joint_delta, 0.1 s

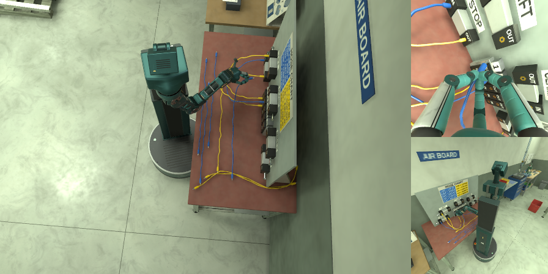R joints -112 14 105 17 -78 74, -103 508 226, 8 81 -58, 89 21 41, 0, tips 0 -10 154, 5 3 152, -9 5 154. Torso joints 801. Base. Camera 805 -21 2122, -29 9 -95, 22 98 3

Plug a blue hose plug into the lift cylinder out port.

R492513488485504520499t500509495i493496496m511493494 B500500500
